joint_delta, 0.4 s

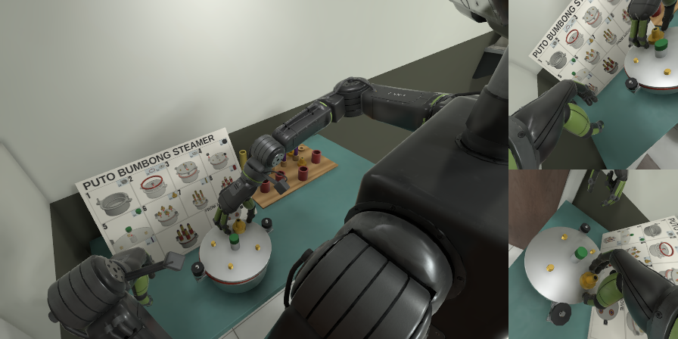R joints 83 15 -100 100 69 -44 18, 403 111 923, 1 0 -100, 28 96 0, 49, tips 14 15 124, 24 79 125, 6 79 125, -10 40 66, -21 39 59. L joints 8 25 33 126 49 -111 -22, 369 369 972, 0 0 -100, -93 36 0, 41, tips 15 -19 124, 23 -75 125, 6 -75 125, -10 -40 66, -22 -39 60. Torso joints 461. Base. Camera 11 356 1470, 61 -49 -62, -66 -75 -6

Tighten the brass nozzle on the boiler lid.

R501499498496537509440500t500500500i500500499m500500500r500500500l500500500 L500500500500500500500501t500500500i500501500m500500500r500500500l500501500 B500500500
